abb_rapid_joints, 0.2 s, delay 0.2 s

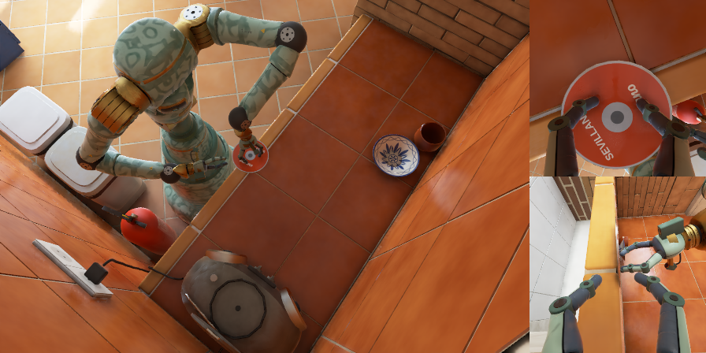R joints -28 29 -14 128 -71 22 86, 267 -50 0, 64 77 0, 0 0 100, 31, tips 0 -21 97, 0 21 97. L joints 107 24 -122 125 -119 58 -4, 337 9 12, 32 -15 -94, -42 -91 0, 36, tips 0 24 97, 0 -23 97. Torso joints 394. Camera 648 -319 1093, -21 26 -94, 80 60 -1
T_ROB_R: MoveAbsJ [-28.2,28.8,-14.5,127.9,-70.5,22.2,85.5], vmax, fine, tool0;
T_ROB_R: g_MoveTo 31.0;
T_ROB_R: Set_thumb [0.0,-20.8,96.7];
T_ROB_R: Set_index [0.0,21.1,97.1];
T_ROB_L: MoveAbsJ [106.7,23.9,-121.7,125.2,-119.1,58.2,-3.6], vmax, fine, tool0;
T_ROB_L: g_MoveTo 36.0;
T_ROB_L: Set_thumb [0.0,23.8,96.6];
T_ROB_L: Set_index [0.0,-23.2,96.6];
Set_torso [393.9];

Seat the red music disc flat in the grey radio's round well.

T_ROB_R: MoveAbsJ [-23.2,30.1,-19.5,127.0,-74.7,17.9,90.4], vmax, fine, tool0;
T_ROB_R: g_MoveTo 31.2;
T_ROB_R: Set_thumb [0.0,-20.5,96.7];
T_ROB_R: Set_index [0.0,21.5,97.0];
T_ROB_L: MoveAbsJ [105.8,23.7,-122.3,124.8,-119.5,57.9,-3.5], vmax, fine, tool0;
T_ROB_L: g_MoveTo 43.2;
T_ROB_L: Set_thumb [0.0,25.8,96.6];
T_ROB_L: Set_index [0.0,-27.8,98.4];
